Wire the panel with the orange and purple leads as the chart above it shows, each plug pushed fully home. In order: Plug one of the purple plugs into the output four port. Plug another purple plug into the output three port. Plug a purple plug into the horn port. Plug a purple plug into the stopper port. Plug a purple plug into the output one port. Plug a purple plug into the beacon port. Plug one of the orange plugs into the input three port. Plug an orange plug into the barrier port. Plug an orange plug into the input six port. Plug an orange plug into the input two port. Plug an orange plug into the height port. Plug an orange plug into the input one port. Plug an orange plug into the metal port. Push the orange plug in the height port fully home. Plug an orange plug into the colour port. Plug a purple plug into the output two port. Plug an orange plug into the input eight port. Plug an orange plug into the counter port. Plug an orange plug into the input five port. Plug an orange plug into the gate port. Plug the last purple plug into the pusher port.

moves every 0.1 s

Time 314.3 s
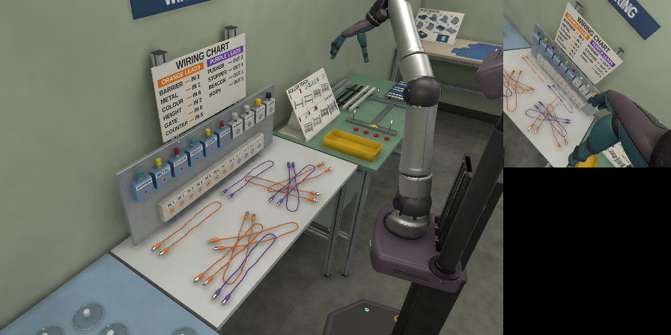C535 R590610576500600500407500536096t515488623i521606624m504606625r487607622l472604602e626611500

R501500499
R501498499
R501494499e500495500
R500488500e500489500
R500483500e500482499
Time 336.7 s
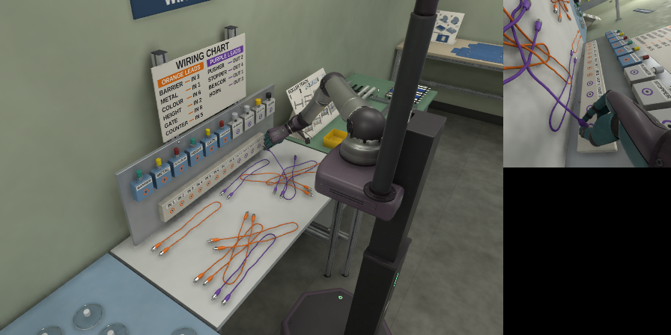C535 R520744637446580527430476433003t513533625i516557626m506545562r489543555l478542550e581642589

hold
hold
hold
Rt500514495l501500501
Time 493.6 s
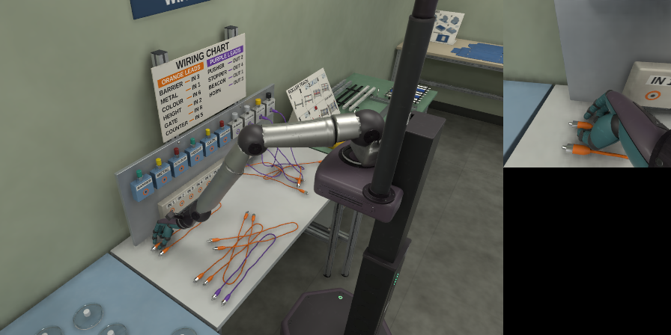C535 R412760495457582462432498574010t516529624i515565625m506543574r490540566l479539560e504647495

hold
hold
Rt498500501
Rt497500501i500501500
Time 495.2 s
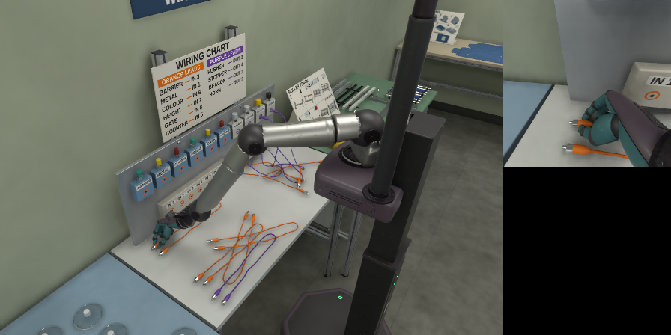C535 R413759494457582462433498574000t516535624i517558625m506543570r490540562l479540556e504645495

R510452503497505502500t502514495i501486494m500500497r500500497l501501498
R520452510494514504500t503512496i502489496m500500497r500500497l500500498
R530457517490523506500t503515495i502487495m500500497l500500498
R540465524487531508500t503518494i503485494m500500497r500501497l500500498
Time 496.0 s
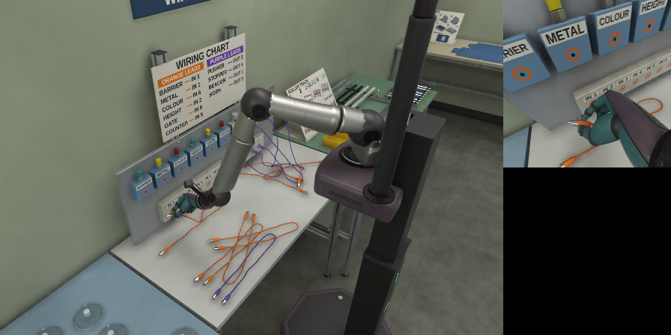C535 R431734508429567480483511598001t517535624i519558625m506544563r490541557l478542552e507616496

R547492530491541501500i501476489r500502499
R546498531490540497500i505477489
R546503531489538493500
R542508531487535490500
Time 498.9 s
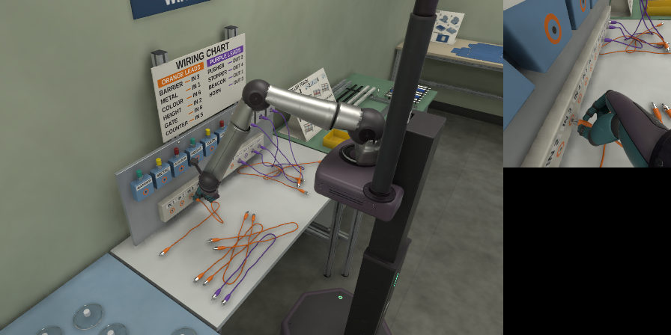C535 R446743541438577513555531577002t518535624i516559625m506545563r490543555l478542550e508620519

R493498505t502516495i503483494
R493499504t503518493i504481492
R495500505t505521492i504479491
R496499507501500501500t505523491i504476490
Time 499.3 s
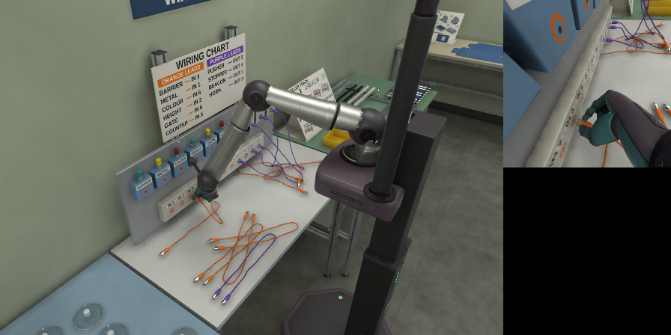C535 R445743542438577513555531577000t516536624i518559625m506545563r490543555l478542550e508621520

R495498507t506524490i503475489
R493497506
R493498505t509524490i505476489
R495500504
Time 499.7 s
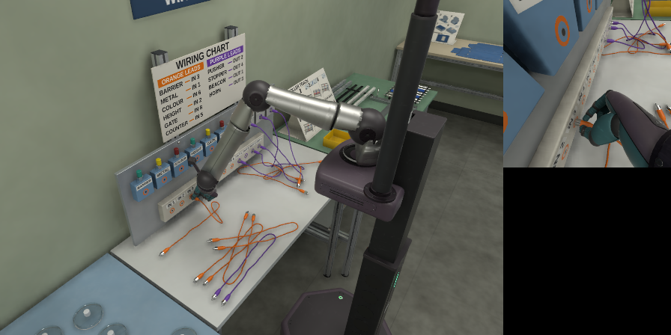C535 R444743543438577514555531577000t514536624i516558625m506545563r490543555l478542550e508621520

hold
R498499504
R500500502
R502500501
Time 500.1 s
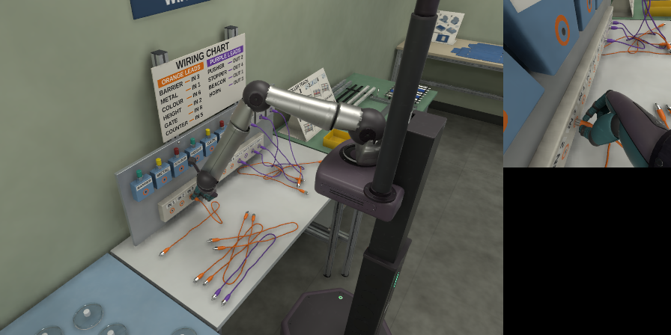C535 R444743543438577514555531578000t515536624i516558625m506545563r490543555l478542550e508621520

hold
R501500501t508525489i504477490
hold
hold
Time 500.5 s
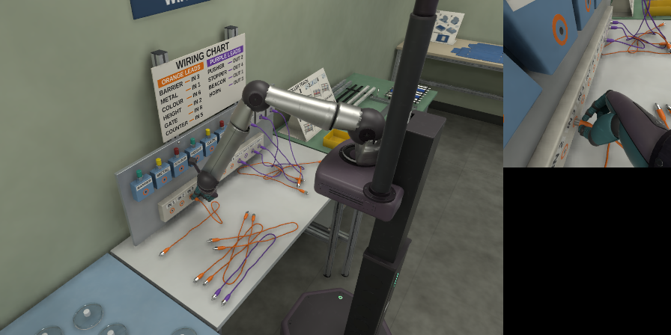C535 R445743543438577514555531578000t517536624i518558625m506545563r490543555l478542550e508621520

hold
R500499502
Rt503513496i500488495
Rt499500500i499500500
Rt500498500i500502500
R500500501t501496500i501504500
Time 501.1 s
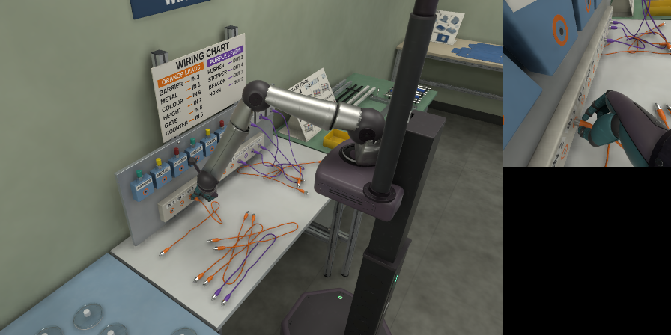C535 R444743543437577514555531578004t516533625i518560625m506545563r490543555l478542550e508621520

Ri501504500
hold
Ri500501500
Rt499498500i499501500m500499505r500499502l500499501
Ri498501500m500499506r500498506l501498505
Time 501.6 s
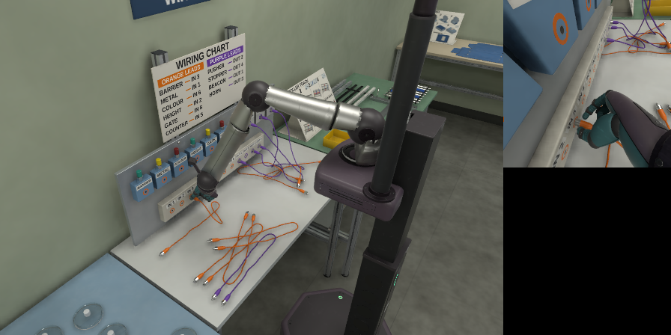C535 R444743543437577514555531578008t517531624i518563625m506544564r490543556l478542551e507621520

R502498499t498499500i497501500m500500507r500498504l501498504
R505494497m500500506r500498506l501499506
R511486494m500500505r500499505
R514478487500497499500l500500504
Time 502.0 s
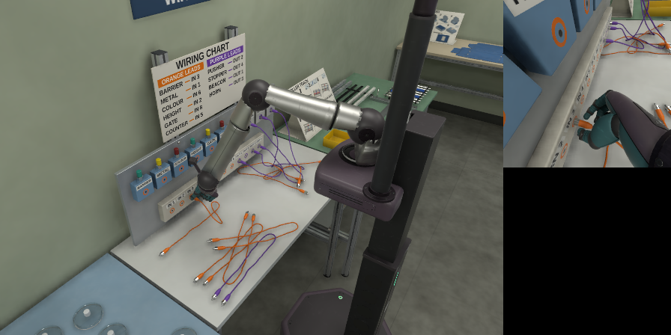C535 R445742542438577514555531578009t515529624i515564625m506543572r490540563l478539557e508620519

R515472479501492499500m500500502
R507475469503483498500r500500502
R496483463506473497500
R484492459507465497500
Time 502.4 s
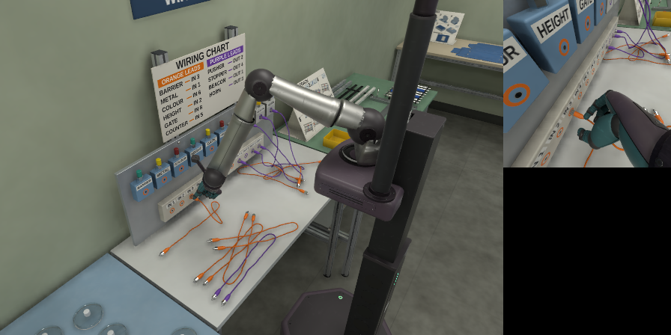C535 R448734533437578506542527587009t515529624i515564625m507543574r490540566l478540559e510610514

R478497459508462497500
R475499459508461498500
R475499460509460499500
R475499460509460500500
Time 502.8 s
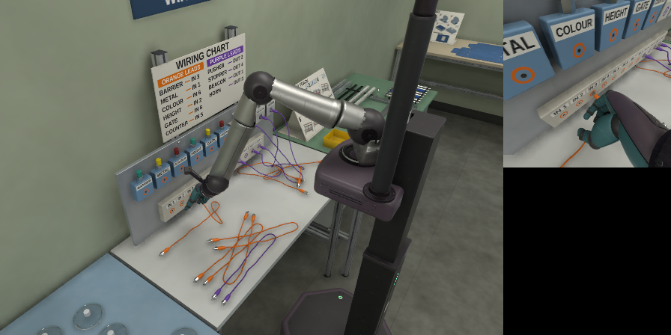C535 R440734518442580485499517599009t515529624i515564625m507543574r490540566l478540559e509610507

R474500460509460502500
R474500459508461503500
R474500459508461504500
R477503461507462504500
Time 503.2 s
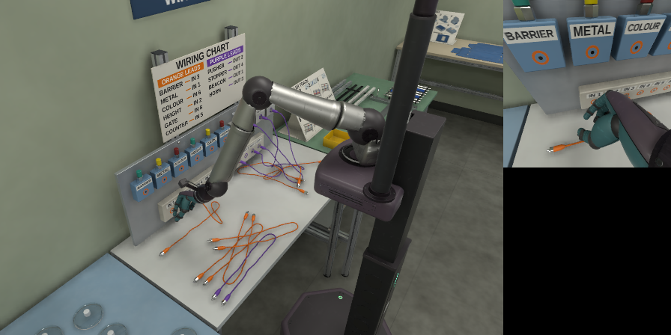C535 R431734503452582469454507589009t515529624i515564625m507543574r490540566l478540559e508612505

R479508465506465504500
R484517473504471504500
R489525482503478503500
R494530490501485502500
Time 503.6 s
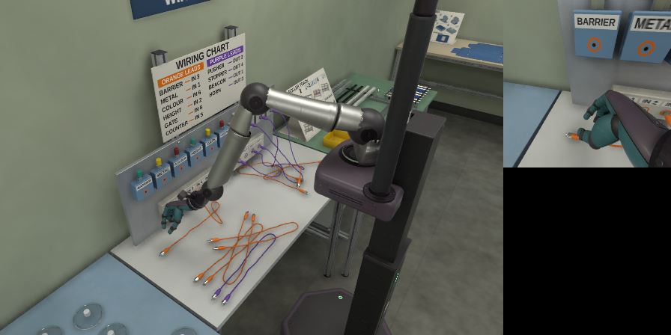C535 R425739492462582458425499566009t515529624i515564625m507543574r490540566l478540559e506621511

R497529496500491502500
R499522499
R501512501
hold
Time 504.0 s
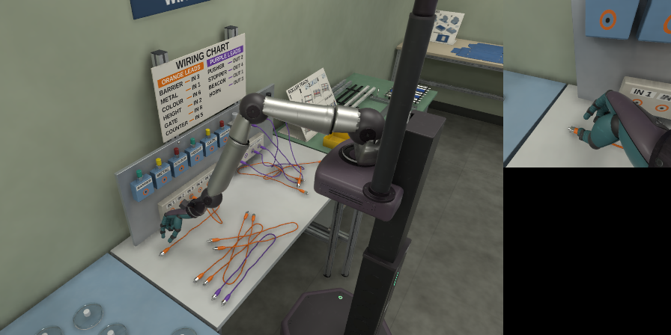C535 R424747490465582455420498560009t515529624i515564625m507543574r490540566l478540559e505630515

hold
R501499501500500500500
hold
hold
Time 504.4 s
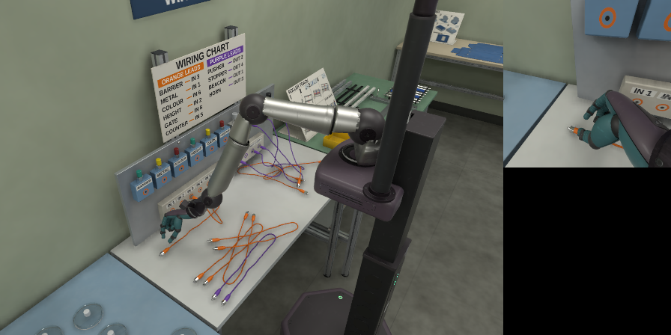C535 R424748491465582455420498560009t515529624i515564625m507543574r490540566l478540559e505631515

R500508497
R499517494500501500500
R498526493500502500500
R497529494
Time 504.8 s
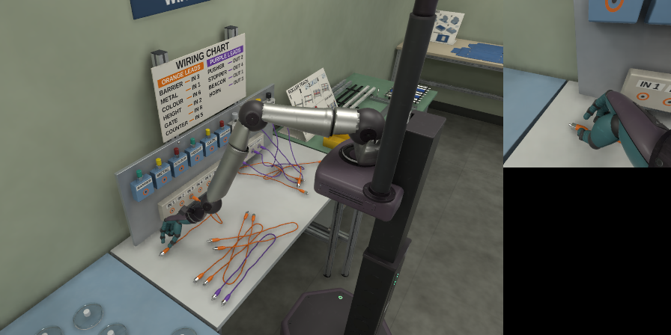C535 R423754489464582455421498561009t515529624i515564625m507543574r490540566l478540559e505635513

R498527497500502500500
R499522499
R501514500
hold
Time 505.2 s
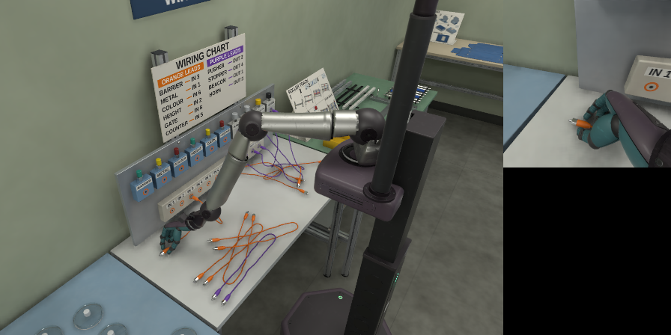C535 R422760488463582456421498562009t517530624i515564625m507543574r490540566l478540559e504643511

hold
R502504500500500500500t497499500
Rt496499500i499501500
hold
Rt495500500
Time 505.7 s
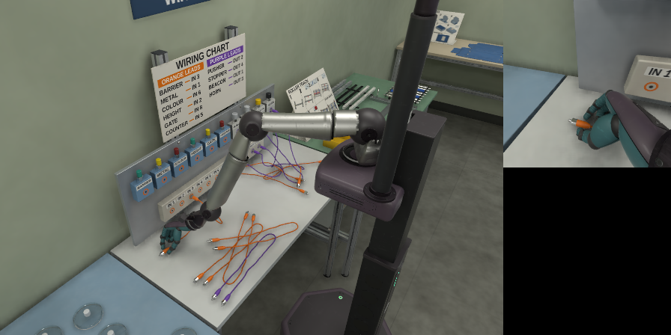C535 R422760489463582456421498562009t517529624i515563625m507543574r490540566l478540559e504644512

Rt497505500i500497501
hold
Ri501496500
Rt498506500i501493500
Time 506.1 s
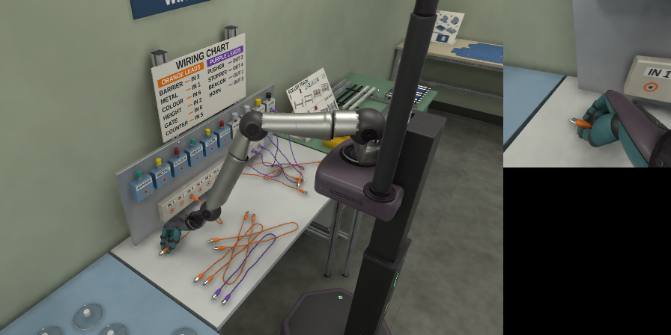C535 R422760489463582456422498562005t518532625i516561626m507543574r490540566l478540559e504644512

hold
Rt498504498i500495498
R503505498t499514495i502487494m500500498r500500498l501500499
Rt500523490i504478489m500500497r500500497l501500497
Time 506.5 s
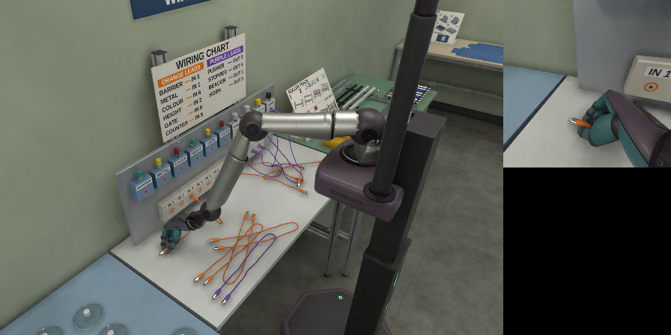C535 R422760489463582456422498562002t518534624i516558625m507544573r490540565l479540559e505644512

Rt500526489i504476489m500500497
Rm500500497r500500497
Rt500524490m500500497r500500497l501500498
R505495497m500500497l501501498
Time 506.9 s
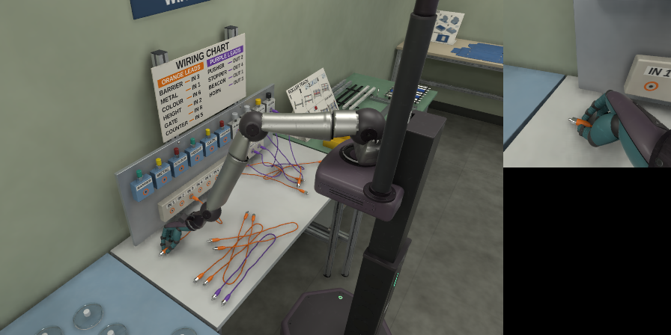C535 R422761489463582456422498562001t519535624i518558625m507544569r490540561l479540555e504644512

R508484494m500500497r500500497l500501498
R517474487500496500500
R528468480500492500500t500518493i501481492m500500497r500501497l500500498
R540475474500487500500t501513496i501485495m500500497l500501498
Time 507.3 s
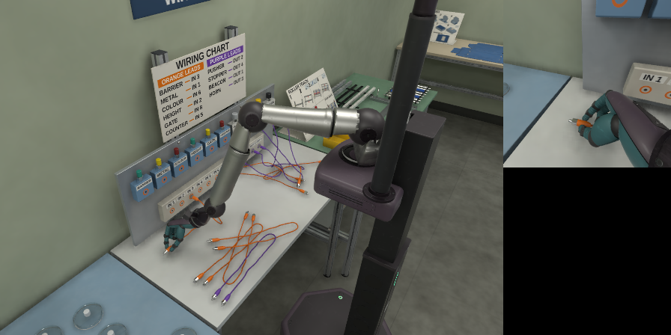C535 R428753484466582454418498558001t516535624i516558625m507544566r490541558l479541553e505636512

R547486469500483500500t501516494i502483493m500500497r500501498
R548497469500481500500t502518493i504480492m500501498r500501498l500501498
R546504470499481500500t502521492i503478490
R536512477499484500500t503523491i504476489m500501499r500501499
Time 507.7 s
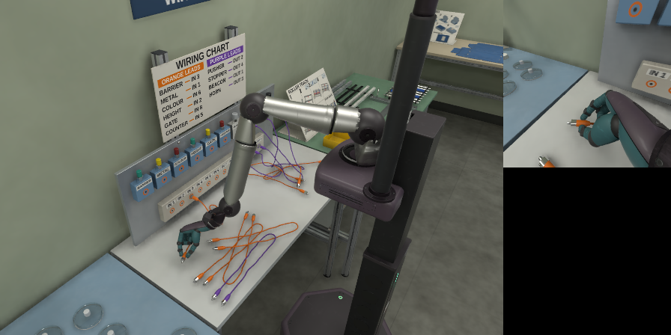C535 R444752473476582448408498539000t515538623i524553624m507545563r490542556l478542551e506631517

R527519484499488500500i499476488r499502499
R515523491t503516493i497487493
R508523495i502485492
R503516497t504497503i498505503m500499512r500497510l501497509
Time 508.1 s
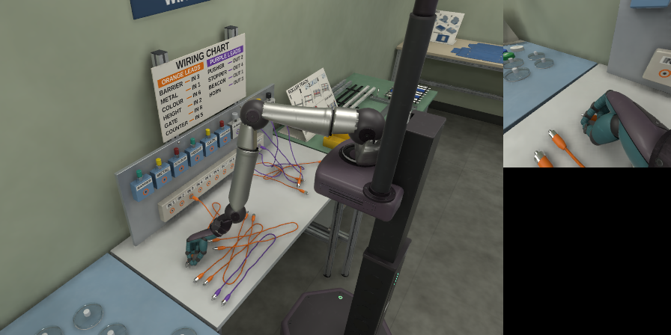C535 R449760470481582446405499532000t511543621i518549622m507545563r490543556l478542551e506637520

R502508499t504497503
R502503500t504498503i499503503
Rt503500502i500498501
Rt502500500i501495498
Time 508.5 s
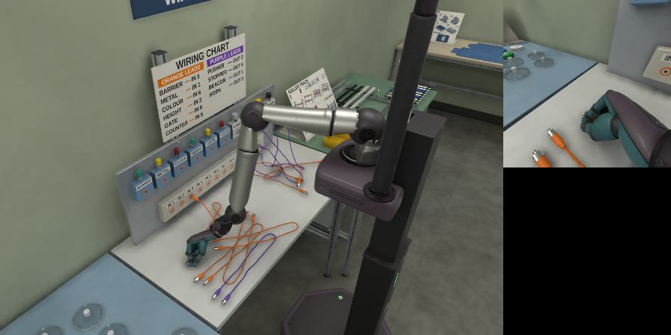C535 R449760470480582446405498532000t515544624i516555627m507544575r490540566l479539560e506639520

Rt502511496i503484494m500500497r500501498l500501498
Rt501512495i503484493r500500498l500500498
Rt500503498i500493497m500500498r500500499l500500499
Rt500490500i499506499m500500501r500500501l500500501
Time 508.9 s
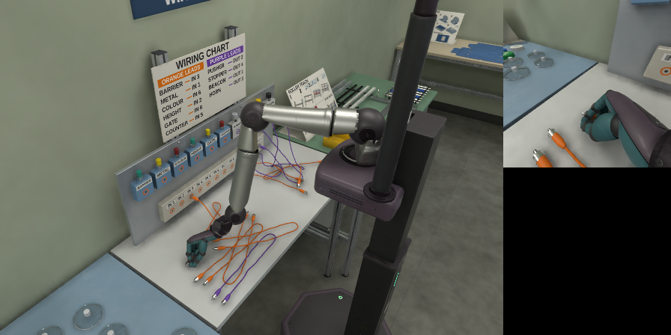C535 R449760470480582446405498532000t515544623i516554625m507544572r490540564l478539558e506639520

Rt499484501i498511500m500500502r500500502
Rt500484502i499511500
Rt498486502i498511501
Rt498489502i499509501
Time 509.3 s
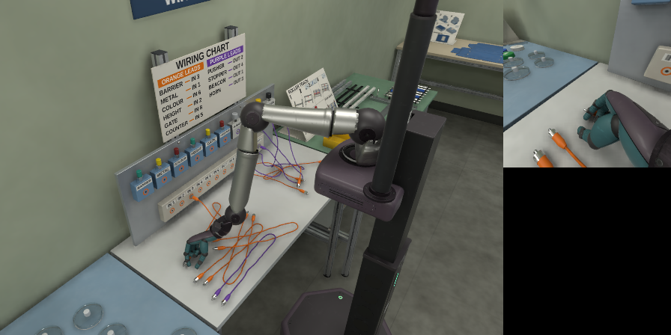C535 R449760470480582446405498532008t517531624i516563625m507544574r490540566l478539559e506640519

Rt497490501i499507501
hold
Rt496493501i499504501
R502499501t497501500i499501500
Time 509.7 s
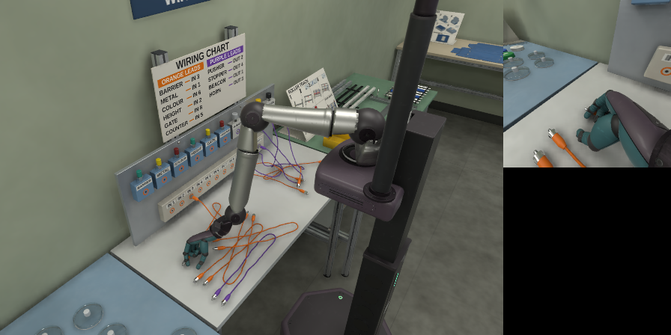C535 R449760470480582446405498532014t517526624i515567625m507544574r490540566l478539559e506639520

R502492503t498509499i500494499m500500499r500500499l501500499e500491499
R503482505t500515496i502487496m500500497r500500497l501500497e501480501
R503470507t500515496i502486496e502472503
R504467507t499494501i499504501m499500502r500500502l500500502
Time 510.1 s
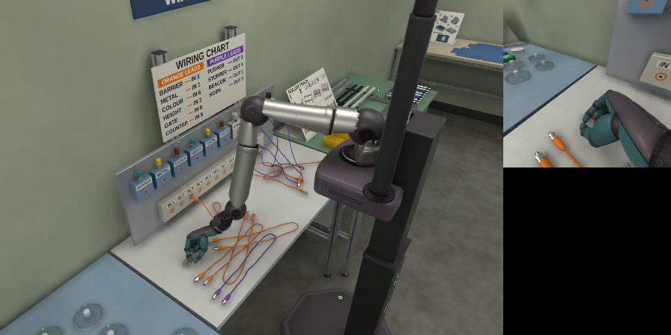C535 R450754471480582446405499532000t516541621i517555622m507544571r490540563l479539557e506634520

R504470507t499489503m499500502r500500502l500500502
R504478505r500500502
R503487503500499500500m500500501r500500501l500500501
hold
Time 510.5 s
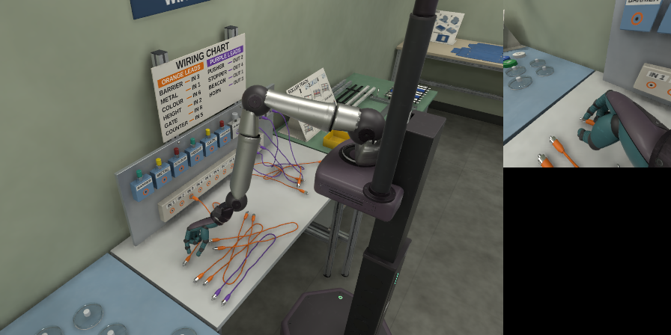C535 R451747473481582446405498532011t515529624i515564625m506544574r490540566l479539559e507626522

hold
hold
hold
B500503500
B500512500
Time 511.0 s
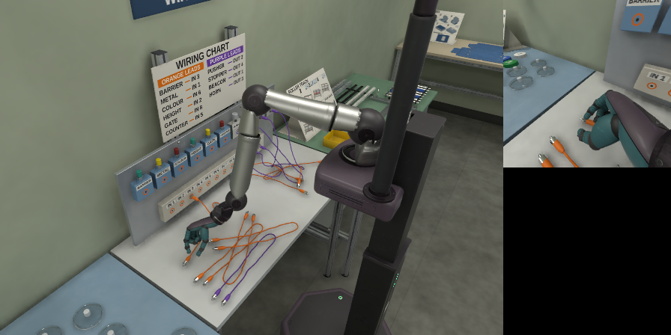C535 R450747473481582446405498531011t515528624i515564625m506544575r490540566l478539560e507626522

B500527500
B500540500
B500546501
B500543501
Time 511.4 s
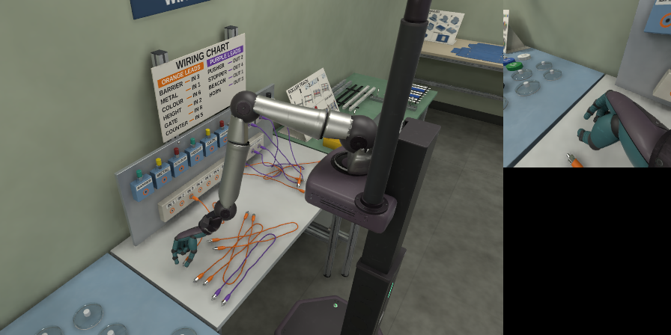C535 R440747459481582446405499531011t515528624i515564625m506544575r490540566l478539560e499626510

B500532501
B500516500
hold
hold
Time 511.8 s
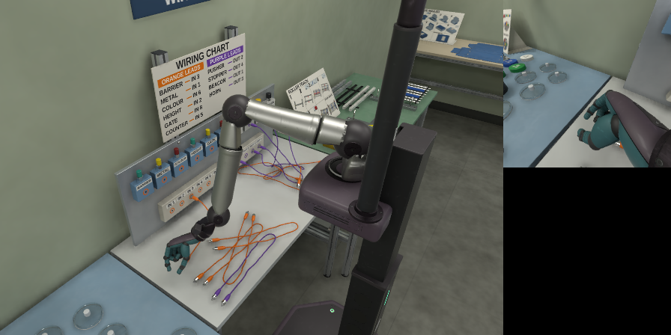C535 R437747454481582446405498531011t515528624i515564625m506544575r490540566l478539560e493626504

hold
hold
hold
hold
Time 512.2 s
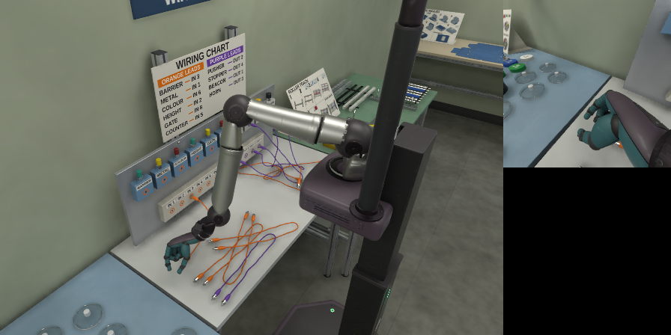C535 R437747454481582446405498531011t515528624i515564625m506544575r490540566l478539560e493626503

hold
R502496502504495499500i500501500
R501494503510489498500
R501490505517481497500
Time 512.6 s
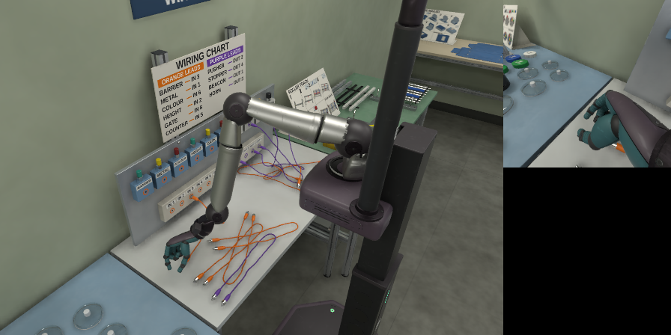C535 R437746455486586450403498524011t515528624i515565625m506544575r490540566l478539560e494624502

R502488506522475497500
R502486507525472499500
R503486507527470501500
R503487507527469503500
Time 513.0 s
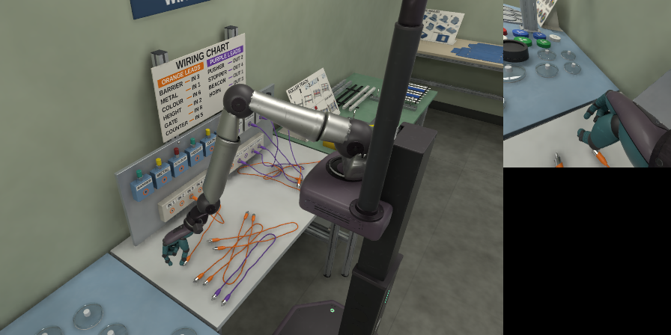C535 R438743458499597475401496490011t515528624i515565625m506544575r490540566l478539560e495614495

R504487508526468505500
R505487509525468508500
R506488509523468510500
R507489510521467512500
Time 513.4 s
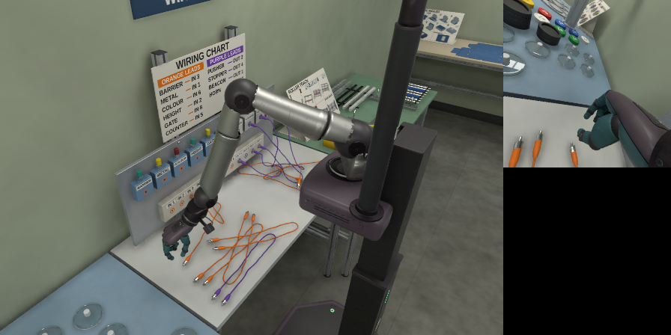C535 R439739462493600503412496452011t515528624i515565625m506544575r490540566l478539560e496607488

R508490511519467513500
R509491512517466515500
R509491512515466516500e502495497
R510492513512465516500e501498505
